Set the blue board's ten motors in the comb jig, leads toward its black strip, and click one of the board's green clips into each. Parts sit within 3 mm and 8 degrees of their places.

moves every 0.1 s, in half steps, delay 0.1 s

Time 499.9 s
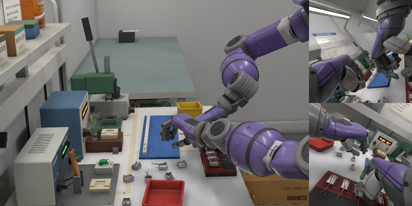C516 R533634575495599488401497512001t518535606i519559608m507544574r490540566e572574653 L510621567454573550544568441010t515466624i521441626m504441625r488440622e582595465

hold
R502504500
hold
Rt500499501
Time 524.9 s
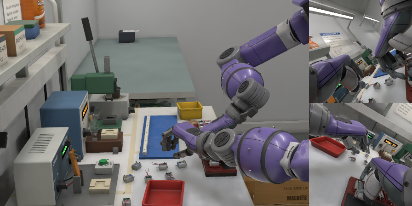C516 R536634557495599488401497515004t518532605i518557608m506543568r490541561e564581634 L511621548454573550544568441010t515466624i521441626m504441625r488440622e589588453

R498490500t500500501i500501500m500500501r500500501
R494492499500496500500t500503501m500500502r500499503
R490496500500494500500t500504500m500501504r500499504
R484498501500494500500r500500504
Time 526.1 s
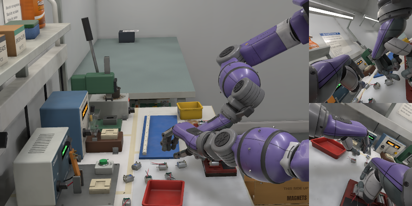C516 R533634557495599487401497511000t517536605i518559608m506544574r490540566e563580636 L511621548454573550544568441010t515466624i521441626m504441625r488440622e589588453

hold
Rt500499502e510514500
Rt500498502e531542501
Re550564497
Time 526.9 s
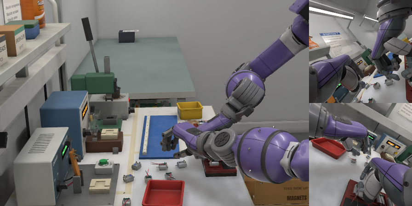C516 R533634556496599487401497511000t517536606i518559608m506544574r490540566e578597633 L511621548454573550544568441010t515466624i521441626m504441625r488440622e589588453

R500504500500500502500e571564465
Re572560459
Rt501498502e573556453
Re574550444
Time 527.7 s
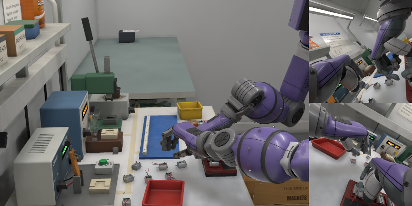C516 R533634557495599487401497511001t518535607i518559608m506544574r490540566e606617612 L511621548454573550544568441010t515466624i521441626m504441625r488440622e589588453

Re572514410
R502504500t500494502i499503500e560506416
R502498500t500489501i499507499
R502490500t500488502e501500494 L500500502
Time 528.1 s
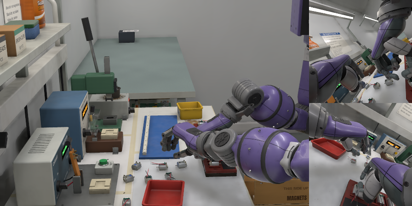C516 R533634556495599487401497511006t518532607i518562608m506544574r490540566e617619597 L511621548454573550544568441010t515466624i521441626m504441625r488440622e589588453

R501480506503494504500t500490501e480498526 L502500510500498500500
R501474516505486505500t500499499i500502500e471498554 L502500522500496500500
R503476542510476508500t500503498e468494597 L503500540500494500500
R504480566512468510500t500504499e484488617 L503500554500490500500
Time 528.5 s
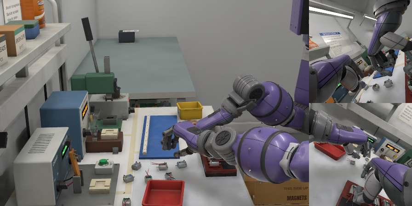C516 R534629560493599490400493502015t518525607i518566607m506544574r490540566e613618608 L511621552453573550545568442010t515466624i521441626m504441625r488440622e589591456

R505484576514462512500e505486609 L505500564500490500500
R507486572515462514500 L507500564500490500500
R506494570515462514500t500501500 L505500564500490500500e498542557
R504498568515462514500 L505500562500488500500e500540559
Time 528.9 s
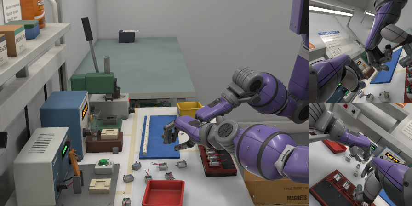C516 R534626576484599498405484474013t518527607i518566607m506544574r490540566e614614630 L512621565450573546549568446010t515466624i521441626m504441625r488440622e589600467

R504502568514462512500 L505500562498488500500
R506502568514462512500 L507500562500490502500
R506502570515462514500 L507500562500490502500
R506500570513462514500 L505502562500490500500
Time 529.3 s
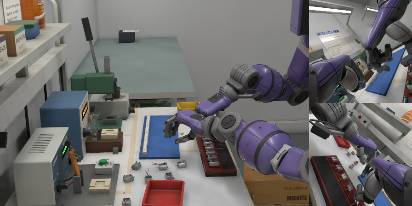C516 R535626590475597503417480447012t518528607i518566607m506544574r490540566e619603652 L513621577446573542553568450010t515466624i521441626m504441625r488440622e590608480

R506502570512462512500 L505500562500490500500
R506502570514462512500 L505500564500490500500
R506502568515462514500 L505500562500490500500
R506500568515462514500 L505500562500490500500e511514575
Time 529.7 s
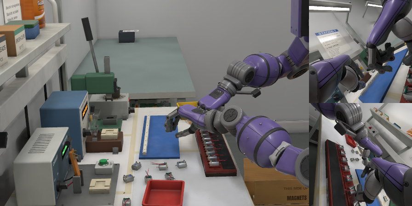C516 R536627602466594504434480427012t518528607i518566607m506544574r490540566e622588666 L513621589444573539556568453010t515466624i521441626m504441625r488440622e591613492

R506502570514462512500 L507500562500488500500e513510577
R506502568512464512500 L506500560498488500500e515508576
R504502560510468510500 L505500554498492500500
R503500552510472510500 L504500548500494500500
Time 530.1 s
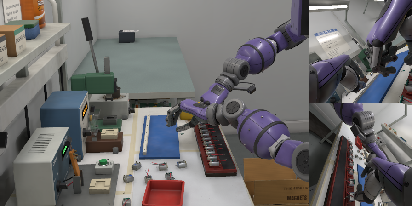C516 R536627617457590503458483411012t518528607i518566607m506544574r490540566e621564679 L514621601441573534560568457010t515466624i521441626m504441625r488440622e594615508

R503500550510474510500 L504500544500492500500e500496547
R503502552512474508500 L504500544500492500500e488490539
R503502552512472508500 L504498546500492500500e480486536
R505500554512468510500 L503500550500492500500e475484541
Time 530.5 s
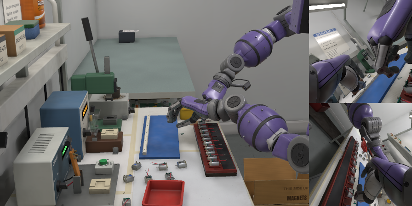C516 R537627629450586501479489403012t518528607i518566607m506544574r490540566e621551682 L515621612439573530562568461010t515466624i521441626m504441625r488440622e593614521

R507502562512464512500 L504500558500492500500e469478546
R504500558510468512500 L503500552500492500500e471478544
R501498542508476509500 L503498538500494500500e479482532
R502498524505486505500 L503500520500496500500e489490518
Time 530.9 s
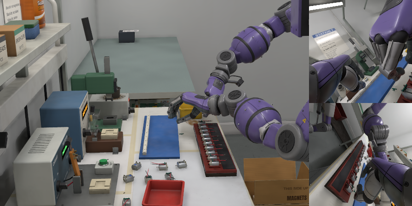C516 R537627639444583496499494400012t518528607i518566607m506544574r490540566e621548682 L515622621438573527564568464010t515466624i521441626m504441625r488440622e588610528

L501498508
R500500502
hold
hold
hold
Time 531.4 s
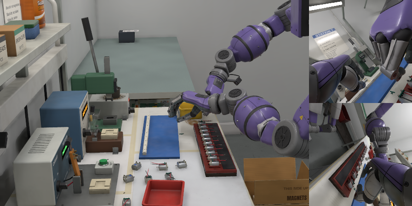C516 R537626641443582495503496400012t518528607i518566607m506544574r490540566e621547682 L515621623437573526565568465010t515466624i521441626m504441625r488440622e587609530

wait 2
R498508498500492500500
R498518498500484500500
R498524498
R500524500
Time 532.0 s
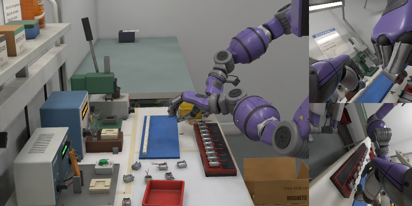C516 R537628640443582492509496400012t518528607i518566607m506544574r490540566e621552682 L515621623437573526565568465010t515466624i521441626m504441625r488440622e587609530

R502520500
R500516498
R498510500
R498506500
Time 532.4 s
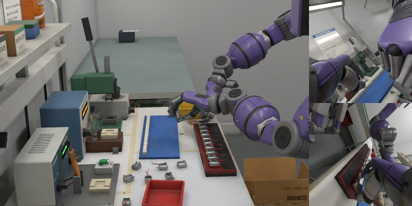C516 R537632640443582491510496401012t518528607i518566607m506544574r490540566e621556681 L515621623437573526565568465010t515466624i521441626m504441625r488440622e587609530

hold
hold
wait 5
R496502501
R494502501
